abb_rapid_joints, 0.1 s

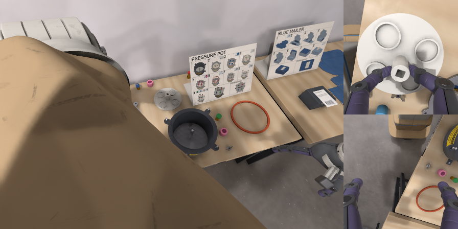R joints 99 4 -108 83 -74 11 79, 398 -93 348, 0 0 -100, 0 100 0, 126, tips 0 -74 146, 0 74 147. L joints -11 57 -120 105 52 -43 -19, -132 355 94, 0 0 -100, -3 100 0, 22, tips 0 19 146, 0 -20 146. Torso joints 730. Base. Head 55 60. Camera 51 57 803, 29 41 -87, 82 -57 0
T_ROB_R: MoveAbsJ [98.9,3.7,-107.6,82.8,-74.2,10.9,79.2], vmax, fine, tool0;
T_ROB_R: g_MoveTo 126.1;
T_ROB_R: Set_thumb [0.0,-74.4,146.1];
T_ROB_R: Set_index [0.0,73.6,146.7];
T_ROB_L: MoveAbsJ [-11.2,57.1,-119.7,105.3,51.6,-42.9,-19.3], vmax, fine, tool0;
T_ROB_L: g_MoveTo 22.2;
T_ROB_L: Set_thumb [0.0,19.1,145.9];
T_ROB_L: Set_index [0.0,-19.7,146.3];
Set_torso [730.2];
Set_base [0.0,0.0,0.0];
Set_head [55.0,59.9];

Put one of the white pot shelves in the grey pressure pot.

T_ROB_L: MoveAbsJ [-12.7,58.7,-120.4,109.2,56.8,-42.9,-24.4], vmax, fine, tool0;
T_ROB_L: g_MoveTo 7.2;
T_ROB_L: Set_thumb [0.0,6.1,141.0];
T_ROB_L: Set_index [0.0,-0.8,139.3];
Set_base [0.0,0.1,0.0];
